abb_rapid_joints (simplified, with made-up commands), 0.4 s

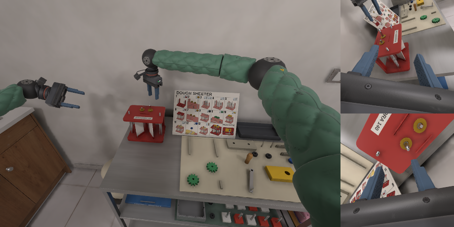R joints 94 27 -94 82 93 -88 -69, 904 -68 1157, 1 0 -100, 83 56 1, 50. L joints 75 56 -75 82 152 -73 61, 855 303 1198, -11 -95 -31, -79 27 -55, 65. Torso joints 795. Base. Camera 154 -11 1570, 79 -17 -59, -20 -98 1
T_ROB_R: MoveAbsJ [94.5,27.4,-93.6,82.1,93.3,-88.3,-69.3], v10, fine, tool0;
T_ROB_R: g_MoveTo 49.8;
T_ROB_L: MoveAbsJ [75.1,55.8,-75.1,81.7,152.1,-73.2,61.2], v10, fine, tool0;
T_ROB_L: g_MoveTo 65.3;
Set_torso [795.2];
Set_base [0.0,0.0,0.0];

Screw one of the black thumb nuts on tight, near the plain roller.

T_ROB_R: MoveAbsJ [95.4,39.4,-93.5,93.9,93.7,-89.1,-73.1], v300, fine, tool0;
T_ROB_L: MoveAbsJ [75.1,55.8,-75.1,81.5,152.2,-73.4,61.2], v10, fine, tool0;
Set_torso [794.3];
